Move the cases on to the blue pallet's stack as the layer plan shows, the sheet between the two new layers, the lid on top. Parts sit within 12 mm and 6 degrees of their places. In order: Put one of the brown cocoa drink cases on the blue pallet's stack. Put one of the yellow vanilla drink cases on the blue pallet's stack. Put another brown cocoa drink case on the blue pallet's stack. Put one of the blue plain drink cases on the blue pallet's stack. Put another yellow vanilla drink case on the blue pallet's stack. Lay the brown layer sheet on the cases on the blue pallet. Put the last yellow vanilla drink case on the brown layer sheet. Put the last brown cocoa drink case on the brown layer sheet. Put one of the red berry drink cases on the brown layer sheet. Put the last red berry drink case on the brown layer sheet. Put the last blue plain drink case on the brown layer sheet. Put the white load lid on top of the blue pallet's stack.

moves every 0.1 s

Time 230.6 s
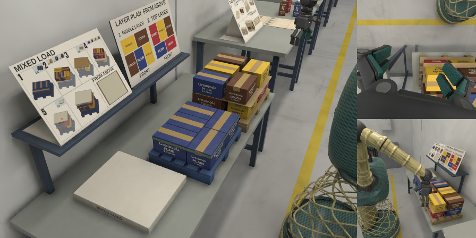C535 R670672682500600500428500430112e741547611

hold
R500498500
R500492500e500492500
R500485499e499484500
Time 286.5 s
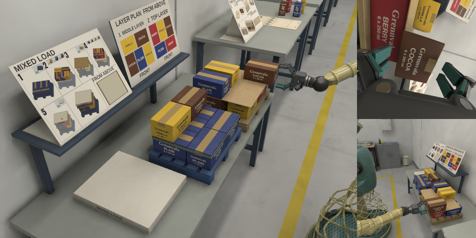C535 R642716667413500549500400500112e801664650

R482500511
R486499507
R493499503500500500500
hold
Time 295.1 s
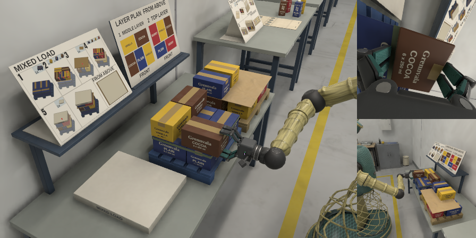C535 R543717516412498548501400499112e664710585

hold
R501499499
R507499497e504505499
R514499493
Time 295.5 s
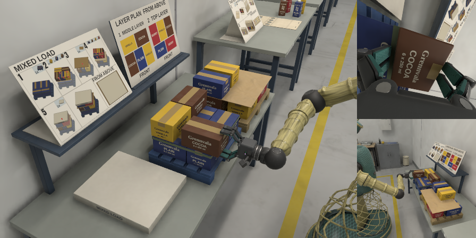C535 R543717516412498548501400499112e665711585

R520498489499500499500
R522498487497500496500
R517500490495500491500
R509502494493500487500
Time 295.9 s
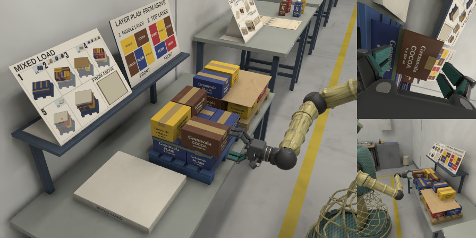C535 R552716511412506548495400503112e667714585

R505503496492500486500e503507494
R503503496493500487500
R502501497496500492500
hold
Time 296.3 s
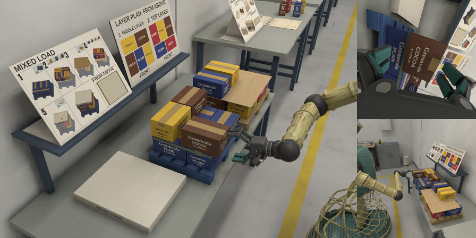C535 R553717509415525546478403512112e668715583

hold
R500500500500500500460
R500500500500500500460
R500500500500500500460
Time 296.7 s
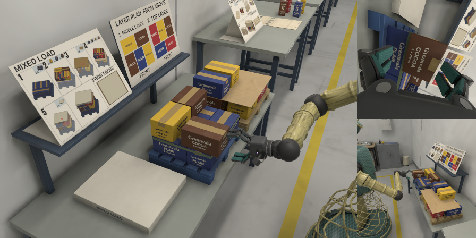C535 R553717509415526546477403512098e668715583

R500500500500500500460
R500499500500500500460
R500499500500500500460
R500500500500500500460
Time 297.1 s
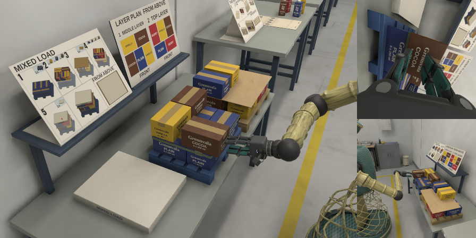C535 R553717509415526546477403512021e668715583

R500500500500500500479
hold
hold
hold
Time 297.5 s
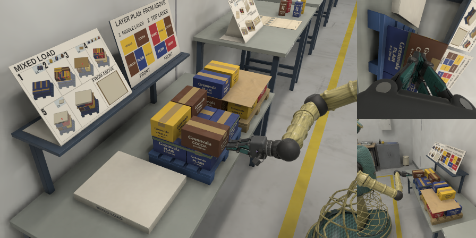C535 R553717509415526546477403512000e668715583

R496500502
R492500505
R488500506
R486500506
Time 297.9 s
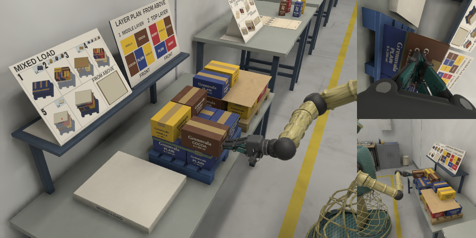C535 R550717511415526546477403512000e667714583

R486500507500501500500
R484500509e498498499
R486500509
R490501507
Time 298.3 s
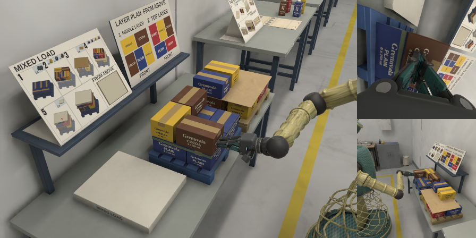C535 R544717514416526547477403512000e665713583

R494501504
hold
hold
R505499499
R512495498
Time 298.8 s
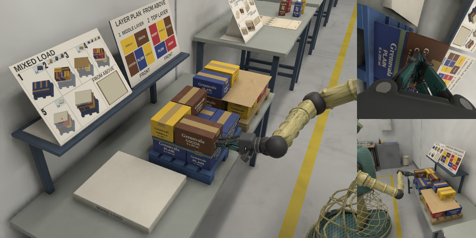C535 R544717515416526547477403512000e665713583

R516488503499500499500
R516481512498500497500
R516474523498500496500e509495522
R517470532497500495500e512493528
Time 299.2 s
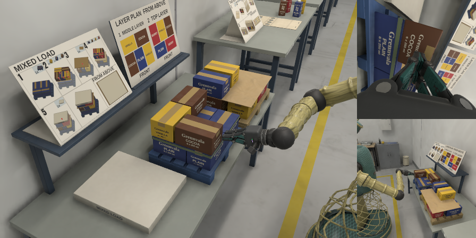C535 R551710520416530546474405514000e668711589

R517468538497500494500e513490532
R516470543497500493500e514487534
R512475547497501493500e516488533
R507480549496501494500e517488532
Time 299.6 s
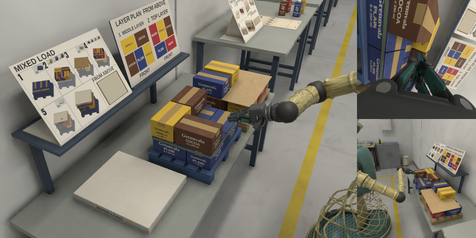C535 R557697537420540544465408519000e674707603

R501485552496501494500e517487531
R496489554497500494500e517487529
R492494554497500494500e517487526
R490499552497500494500e515488523
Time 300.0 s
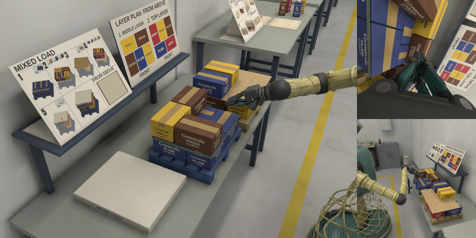C535 R557693560424549542457413524000e682701616

R488500552497500494500e513488521
R487500552497500494500e511487519
R486500551497500494500e509486516
R484501549497500494500e506486514
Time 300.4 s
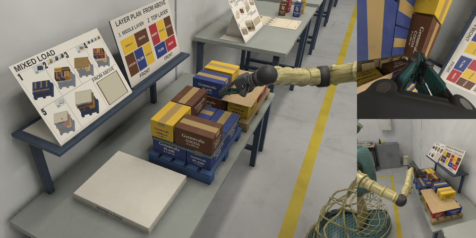C535 R551693582429558540449418528000e687696624

R482500549497500494500e503485512
R481500549497500495500e500485510
R479500549497500495500e497484508
R478500548497500494500e494483506
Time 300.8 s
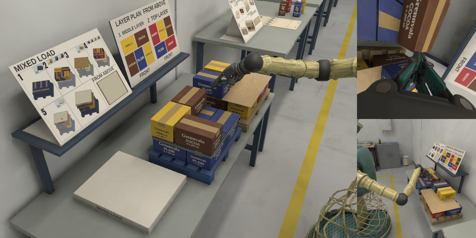C535 R543693604434565537443424531000e687689628

R476499549497500494500e490481503
R476499549497500495500e487481501
R477500548497500494500e485481499
R478499546497500494500e483480497
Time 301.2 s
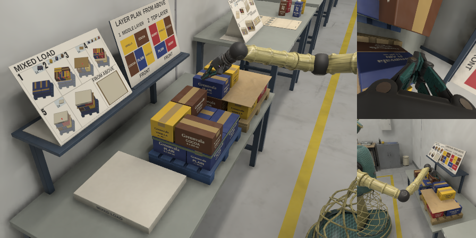C535 R533694625440573533436432535000e681681629

R479499546497500495500e482479496
R480499545497500495500e481478494
R482499545497500495500e479477492
R482500542498500495500e477477489
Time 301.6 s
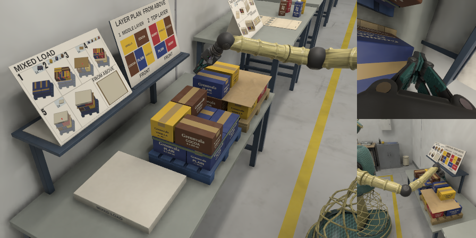C535 R524693645446579529431439539000e673671626

R486501532499500496500
R491500519499500498500
R497499508
R499499501
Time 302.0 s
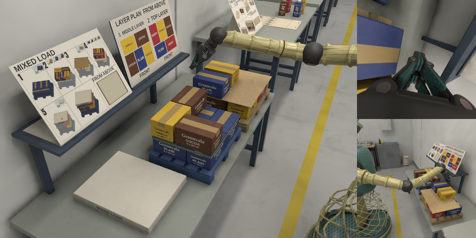C535 R520693655450582527428443540000e667665623

hold
hold
hold
R500506500
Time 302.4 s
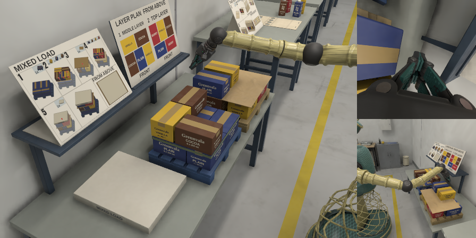C535 R520694655449582527428443540000e667665623

R500514499501500499500
R499518499
R498517499
R500516499
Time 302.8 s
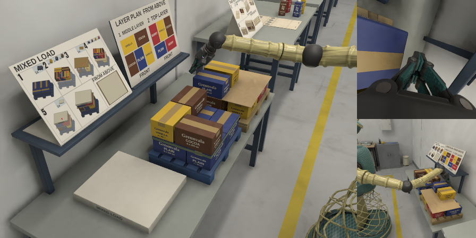C535 R519700655450582528428443539000e666667622

R503515499
R509509496e510513504
R516503491
R525500485
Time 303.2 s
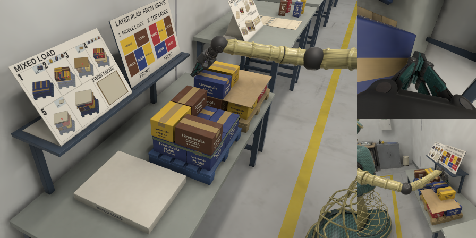C535 R523704653450582528428443539000e670672624

R532500482
R536501480e533519518
R537501480e533519516
R537502480e532516515
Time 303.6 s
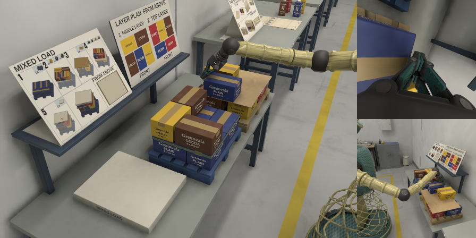C535 R535704646450582529428442539000e684679632

R536502481499501500500e531514514
R535501481e528512512
R534501480e526511510
R534500481e525510509
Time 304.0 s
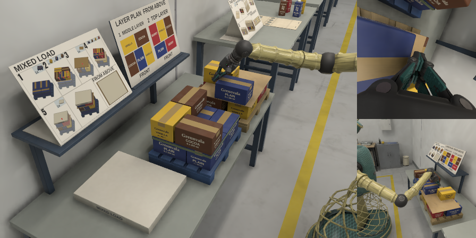C535 R552704637450581529429442540000e696684637

R534499481500500499500e524509509
R528500484e519507507
R519501488e513505504
R509501493
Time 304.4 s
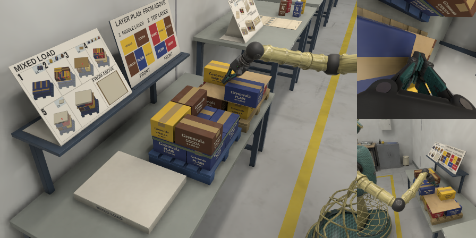C535 R563703631450581529429442540000e705687640

hold
R501502498
hold
R501500499
R500494499
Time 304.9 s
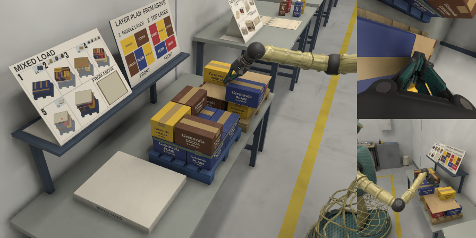C535 R563703630450582529428443540000e705687640

R499487500
R502478499
R508475495e501492504
R519473489501500502500e510496506
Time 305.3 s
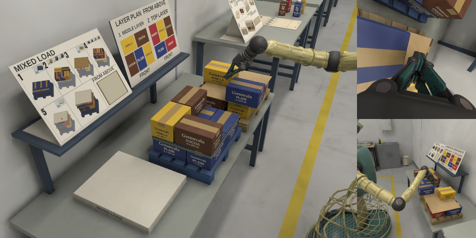C535 R566694628450582529429442540000e705684641

R529475484502500503540e519499509
R537478479504500506540e528503510
R540483476505500509540e534508509
R543487474506500512540e540512508
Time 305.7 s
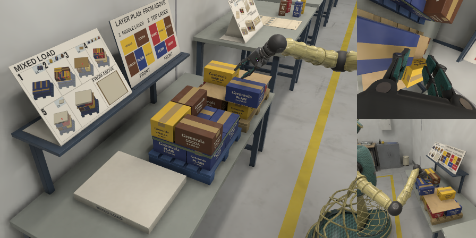C535 R582685619441573534436432536045e716685645

R545491474507500514540e544515506
R543496474508500515540e544517503
R540501476509500515534e543519499
R535508480509500515500e544521497
